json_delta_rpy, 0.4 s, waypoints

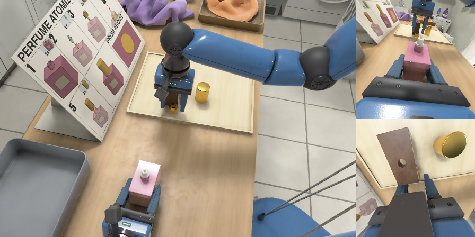R 561 -141 46, 0 0 -100, -99 -11 0, 45. L 551 121 44, 5 -97 -24, -100 -5 0, 56. Base. Camera 423 382 703, 13 -58 -80, -96 -29 5

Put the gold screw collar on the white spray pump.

{"right": {"position": {"x": 0.5, "y": -4.0, "z": -15.8}, "grip": 0.44}, "left": {"position": {"x": -0.2, "y": -0.9, "z": 0.5}, "rotation": {"roll": 0.3, "pitch": 0.0, "yaw": 0.5}, "grip": 0.54}, "base": {"forward": 0.2, "left": -0.1, "turn_left": 0.0}}
